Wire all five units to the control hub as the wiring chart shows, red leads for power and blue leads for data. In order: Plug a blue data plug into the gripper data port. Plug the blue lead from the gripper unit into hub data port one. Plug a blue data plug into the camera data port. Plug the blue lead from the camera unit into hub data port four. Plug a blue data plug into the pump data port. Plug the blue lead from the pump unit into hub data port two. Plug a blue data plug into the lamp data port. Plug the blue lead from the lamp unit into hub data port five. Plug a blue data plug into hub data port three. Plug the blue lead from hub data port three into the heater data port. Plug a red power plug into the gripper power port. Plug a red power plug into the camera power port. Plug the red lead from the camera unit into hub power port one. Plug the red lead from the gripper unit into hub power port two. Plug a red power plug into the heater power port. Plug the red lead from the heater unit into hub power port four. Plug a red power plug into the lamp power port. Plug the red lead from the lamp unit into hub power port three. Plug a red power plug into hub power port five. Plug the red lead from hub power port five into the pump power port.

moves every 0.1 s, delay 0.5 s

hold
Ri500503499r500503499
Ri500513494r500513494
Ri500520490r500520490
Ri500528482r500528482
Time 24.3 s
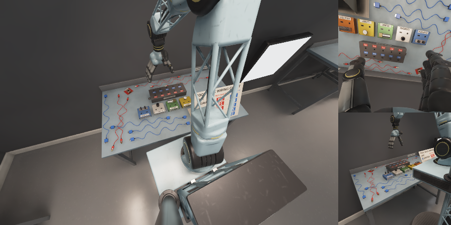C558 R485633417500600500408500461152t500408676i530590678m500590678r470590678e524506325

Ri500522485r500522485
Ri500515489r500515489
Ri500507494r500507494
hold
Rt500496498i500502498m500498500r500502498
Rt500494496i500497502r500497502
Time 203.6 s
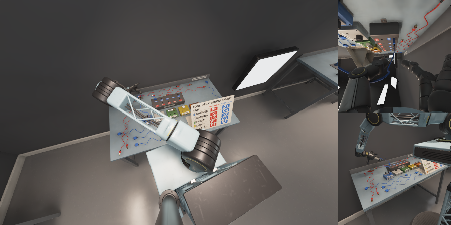C558 R429712435581551530472489595034t500470676i530625657m500528678r470622659e428602345

R474504496
R479504496
R486503497
R493502499
R498500500
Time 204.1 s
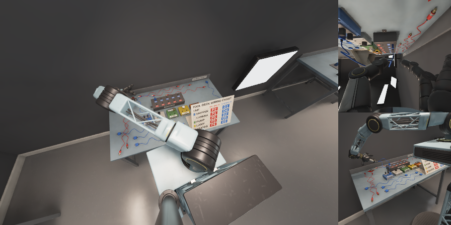C558 R413714432581551530472489595034t500470676i530625657m500528678r470622659e426615344

R501500500
hold
hold
hold
hold
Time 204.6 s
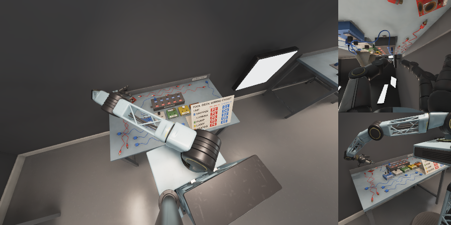C558 R403716430581551530472489595034t500470676i530625657m500528678r470622659e426627344

hold
hold
hold
hold
hold
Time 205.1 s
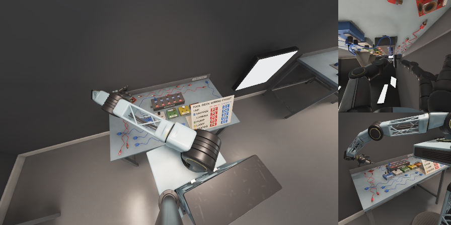C558 R403716430581551530472489595034t500470676i530625657m500528678r470622659e426627344

hold
hold
hold
hold
hold
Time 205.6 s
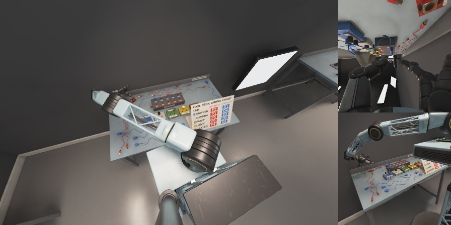C558 R403716430581551530472489595034t500470676i530625657m500528678r470622659e426627344

hold
hold
hold
hold
Rt500497501m500502501
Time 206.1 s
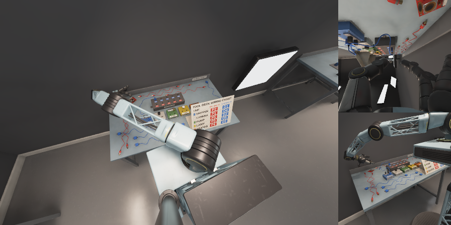C558 R403716430581551530472489595034t500470676i530625657m500528678r470622659e426627344

Rt500484505m500516504
Rt500461506m500538505
Rt500447501m500553501
Rt500452496m500545496
Rt500470494m500529494
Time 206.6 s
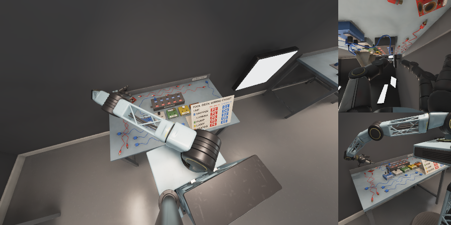C558 R403716430581551530472489595034t500470676i530625657m500528678r470622659e426627344

Rt500483495
Rt500491496
Rt500494498
R501499499498499500500t500501499m500497500r500502498
R504498497496497500500t500506500m500493500
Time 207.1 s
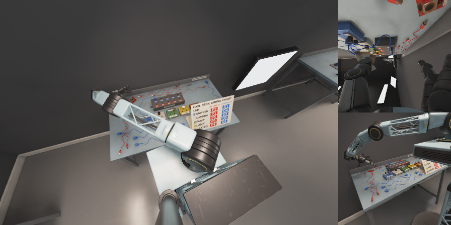C558 R403716430581551530472489595130t500424681i530625657m500578682r470622659e426627344

R506496494494496499500t500510500m500490500
R508494492491494498500t500510500m500490500r500503497
R510494490488493498500t500510500m500490500
R511492489487492498500t500508500m500489500
R512492488487491498500t500507499m500489499
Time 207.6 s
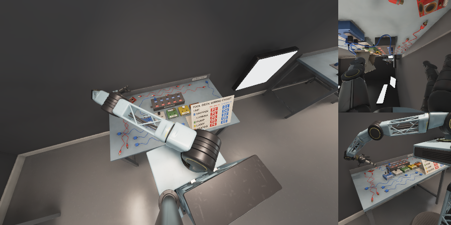C558 R403716430580551530471491595152t500409676i530625657m500588678r470622659e426626344

R512492488487491498500t500506499m500489500e505467500
R512493489486492498500t500506499m500489500
R513493489486492497500t500507499m500489500
R512492488486492497500t500508500m500488500
R512492488486492498500t500509500m500488500
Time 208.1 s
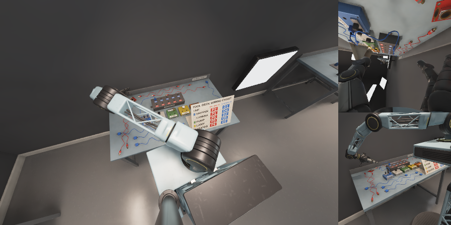C558 R408713425579554530458511590125t500423677i530625657m500572678r470621660e425611342

R512493489486492498500t500509500m500488497
R513493489487492497500t500509500m500488492
R512493488487491497500t500509500m500489487
R512493488486491498500t500510500m500490485
R512493489486492498500t500510500m500490490
